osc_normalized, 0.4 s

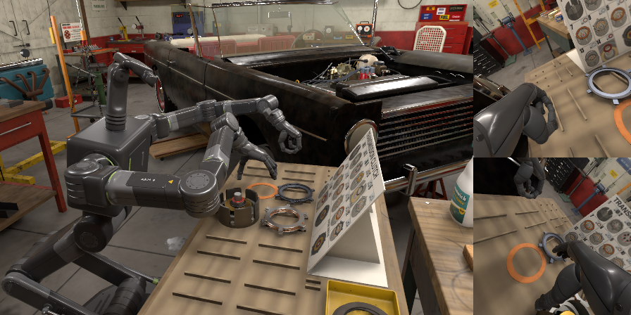R 523 73 100, 0 0 -100, 97 26 0, 96, tips 15 -12 123, 21 106 124, 4 106 125, -12 107 122, -28 103 103. L 649 280 94, -3 -24 -97, -99 16 0, 0, tips 17 -41 106, 20 -50 107, 7 -44 68, -10 -42 60, -22 -41 54. Base. Camera 589 -1014 642, -11 91 -40, 99 11 -3

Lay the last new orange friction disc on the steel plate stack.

[-0.125, 0.154, -0.190, -0.003, -0.005, 0.089, -1.00, 0.000, 0.000, 0.000, 0.000, 0.000, 0.000, 0.000, 0.000, 0.000, 0.000, 0.000, 0.000, 0.000, 0.000, 0.000, 0.000, 0.000, 0.000, 0.000, 0.000, 0.000, 1.00, 0.000, 0.000, 0.000, 0.000, 0.000, 0.000, 0.000, 0.000, 0.000, 0.000, 0.000, 0.000, 0.000, 0.000, 0.000, 0.000, 0.000, 0.000]
